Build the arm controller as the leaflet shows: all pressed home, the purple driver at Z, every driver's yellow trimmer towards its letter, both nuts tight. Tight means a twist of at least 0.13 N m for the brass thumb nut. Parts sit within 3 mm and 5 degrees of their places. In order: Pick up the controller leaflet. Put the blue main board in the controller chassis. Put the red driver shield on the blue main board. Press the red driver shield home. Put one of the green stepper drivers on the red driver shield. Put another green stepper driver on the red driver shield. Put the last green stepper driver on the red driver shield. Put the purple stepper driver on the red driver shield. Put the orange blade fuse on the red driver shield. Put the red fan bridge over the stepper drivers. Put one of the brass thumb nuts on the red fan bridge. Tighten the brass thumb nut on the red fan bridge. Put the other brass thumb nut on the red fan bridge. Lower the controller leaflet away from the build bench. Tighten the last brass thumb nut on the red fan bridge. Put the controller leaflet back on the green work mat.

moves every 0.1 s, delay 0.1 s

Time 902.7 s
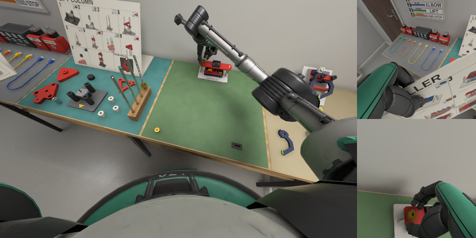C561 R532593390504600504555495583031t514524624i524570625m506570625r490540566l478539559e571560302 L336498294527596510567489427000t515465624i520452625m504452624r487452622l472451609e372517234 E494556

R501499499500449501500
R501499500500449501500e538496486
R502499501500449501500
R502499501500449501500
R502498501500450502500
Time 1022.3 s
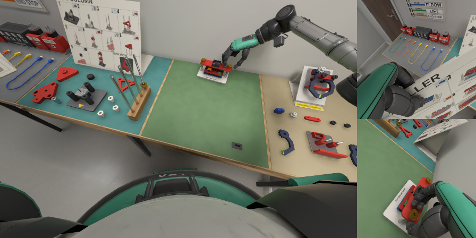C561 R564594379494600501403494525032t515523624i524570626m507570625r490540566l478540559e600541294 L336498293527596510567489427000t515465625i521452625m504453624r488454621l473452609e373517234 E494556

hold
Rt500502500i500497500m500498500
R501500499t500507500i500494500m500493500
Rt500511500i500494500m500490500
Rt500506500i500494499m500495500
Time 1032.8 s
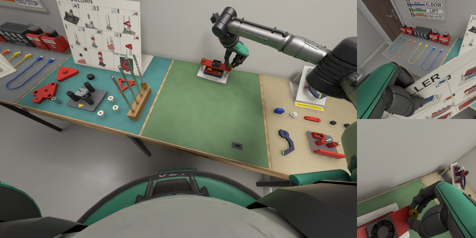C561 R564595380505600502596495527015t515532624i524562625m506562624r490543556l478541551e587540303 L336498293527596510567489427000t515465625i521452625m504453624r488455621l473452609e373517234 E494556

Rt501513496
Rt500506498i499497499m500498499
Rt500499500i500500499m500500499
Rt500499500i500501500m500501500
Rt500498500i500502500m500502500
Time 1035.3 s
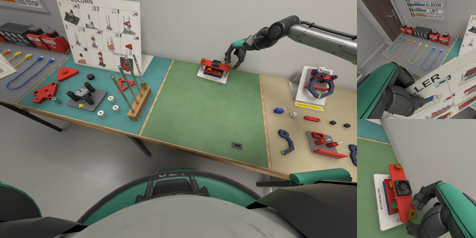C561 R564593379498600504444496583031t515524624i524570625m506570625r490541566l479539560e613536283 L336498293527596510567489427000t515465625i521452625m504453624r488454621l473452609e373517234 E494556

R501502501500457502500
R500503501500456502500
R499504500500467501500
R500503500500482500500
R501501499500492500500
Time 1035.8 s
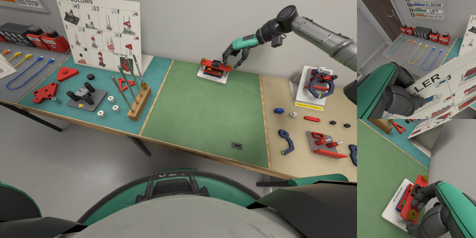C561 R564594379494600501404494529031t515524624i524570625m506570625r490541566l479539560e601541293 L336498293526596510567489427000t515465625i521452625m504453624r488454621l473452609e373517234 E494556

R501500499
hold
hold
hold
Ri500501500
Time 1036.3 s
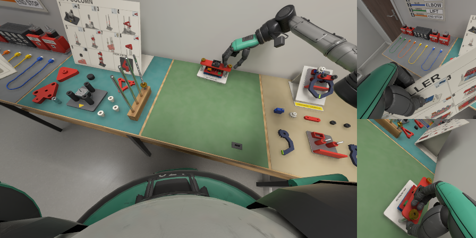C561 R564594379494600501403494524031t515524624i524570625m506570625r490541566l479539560e600541294 L336498293527596510567489427000t515465625i521452625m504453624r488454621l473452609e373517234 E494556

Rt500505500i500495500m500494500
R500499501t500511500i500489500m500489500
Rm500495500
R500500500t500503500i500496500m500495499
Ri499500500m500497499
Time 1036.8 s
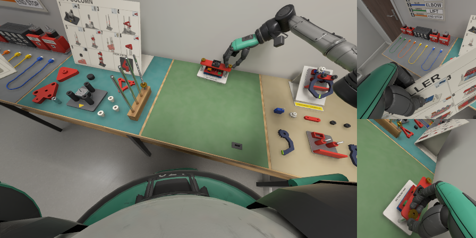C561 R564594380494600501403494525016t515531625i524562625m506562626r490541566l479539560e600541295 L336498293527596510567489427000t515465625i521452625m504453624r488454621l473452609e373517234 E494556

Rt501507498i499498499m500495498r500500498l500500498
Rt501510497i499496499m500495498r500500497l501500497
Rt501510497
Rt501511497i499495499m500493498r500500497l501501497
Rr500500497
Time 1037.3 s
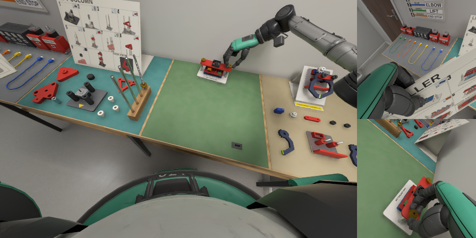C561 R564594380494600501403494525015t515532624i524561625m506561625r490541563l479539557e600541295 L336498293527596510567489427000t515465625i521452625m504453624r488454621l473452609e373517234 E494556

R500500500500507500500t501511497l500500498
R501500500500517500500i499495498r500500497l500500498
R501500499500527499500t501512496l500500498
R501501499500537499500r500501497l500501498e527490474
R501501499500541500500t501514496i499494498m500493497l500501498
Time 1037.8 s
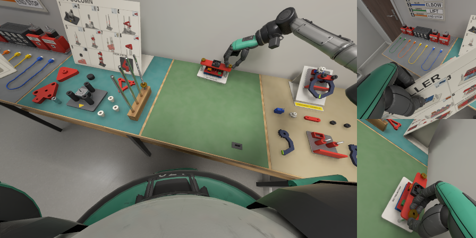C561 R564595380496600502415496553014t515532624i523561625m506561626r491541559l479540553e609539286 L336498293527596510567489427000t515465625i521452625m504453624r488454621l473452609e373517234 E494556

R501500499501539500500i499493498m500492497r499501498
R500500499500537500500m499492496r499501499l500501499
R500501499500536500500
R500501499500537500500
R500501499500540500500e495505506
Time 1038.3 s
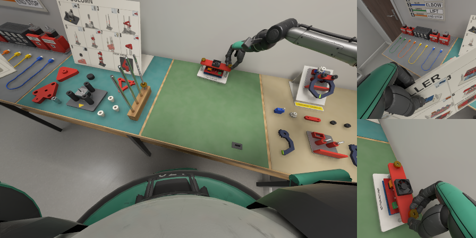C561 R564594380498600504471495595014t515532624i524561625m506561625r490542556l478542551e614535281 L336498293527596510567489427000t515465625i521452625m504453624r488454621l473452609e373517234 E494556

R500500500500542500500
R500500500500544499500
R500500500500545499500
R500500500500545499500
R500500500499545499500e468504529
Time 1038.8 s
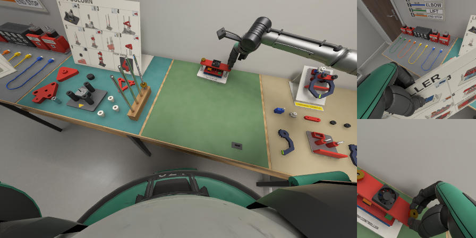C561 R564594380501600505548495588014t515532624i524561625m505561625r490542556l478542551e605539291 L336498293526596510567489427000t515465625i521452625m504453624r488454621l473452609e373517234 E494556

R500501501499545499500e463499530
R500500501499544499500
R500500500499535499500
R500500499499523499500
R500500499499512499500
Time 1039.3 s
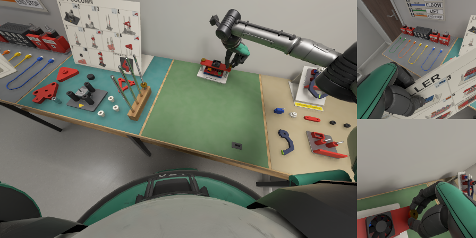C561 R564595380504600503594495533014t515532624i524561625m505560625r490542556l478542551e589541302 L336498293527596510567489427000t515465625i521452625m504453624r488454621l473452609e373517234 E494556

hold
hold
Rt501512496i499495498m500494498r500501499
Rt500505498i500498499m500497499
Rt500499500i499500500m500501500r500499500
Rt500499500i500501500r500499500
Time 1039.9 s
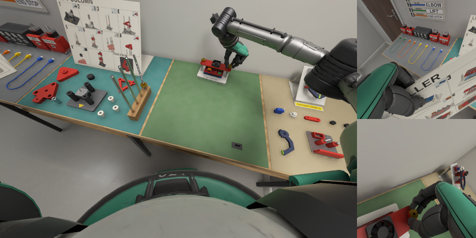C561 R564595380505600502596494527016t515531624i524562625m505561625r490542556l478542551e587541303 L336498293527596510567489427000t515465625i521452625m504453624r488454621l473452609e373517234 E494556

Rt500498500i500501500m500502500
Rt500498500i500502500m500502500
Rt500496500i500505500m500505500r500500501
Rt500495500i500507500m500507500r500499504l500500503
Rr500499503l500499504
Rt500497500m501503500r500499506l501498506
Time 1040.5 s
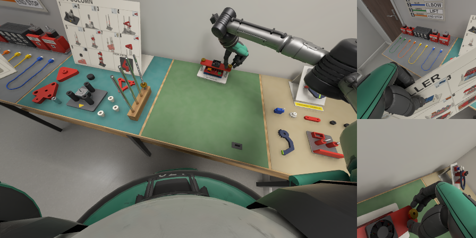C561 R564595380505600502596494527028t515526624i524569625m506568625r490541559l478542553e587541303 L336498293527596510567489427000t515465625i521452625m504453624r488454621l473452609e373517234 E494556

R501499500500499500500
R501498500500491500500r500500504l500500502
R501497500500479500500r500500502l500500502e521494489
R501495499500466500500r500500502
R501495499500455501500r500500502
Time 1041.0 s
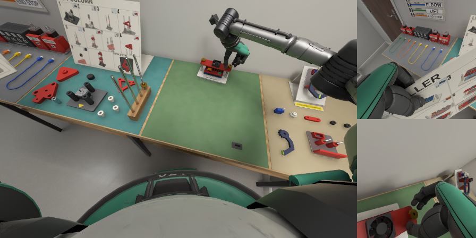C561 R564594380505600503588494547032t515524624i524570625m506570625r490540565l478540559e595539298 L336498293527596510567489427000t515465625i521452625m504453624r488454621l473452609e373517234 E494556

R502497499500450501500l500499501e540493469
R502498499500449501500
R501499499500449501500
R501499499500449501500
R501500500500453501500e515492482
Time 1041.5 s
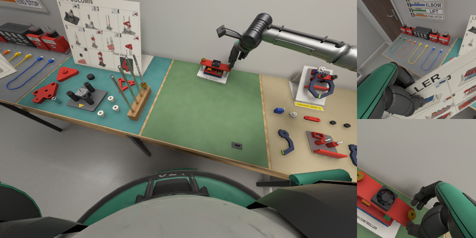C561 R564593380501600504514496599032t515524624i524570625m507570625r490540566l478539560e612536283 L336498293527596510567489427000t515465625i521452625m504453624r488454621l473452609e373517234 E494556

R502499501501459501500
R502498501501462501500
R502499500500462501500
R502500501500462501500
R501500501500460501500 Lt500475489
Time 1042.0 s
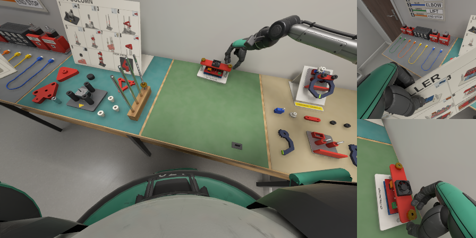C561 R565592379498600504441496581032t515524624i524570625m507570625r490540566l478539560e612536283 L336498293527596510567489427000t515465625i521452625m504453624r488454621l473452609e373517234 E494556

R500502501500456501500
R500504501500458502500
R500504500500470501500
R500503499500484500500
R500501499500494500500
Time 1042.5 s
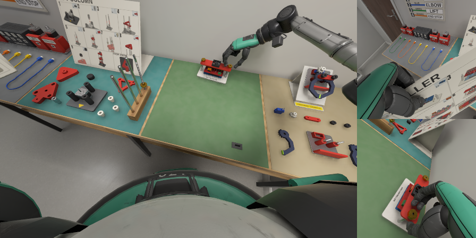C561 R564594379495600502404494527032t515524624i524570625m507570625r490540566l478539560e601541294 L336498293527596510567489427000t515465624i521452625m504453624r488454621l473452609e373517234 E494556

hold
hold
hold
Rt500503500i500496500m500495500
R501500500t500509500i500490500m500490500
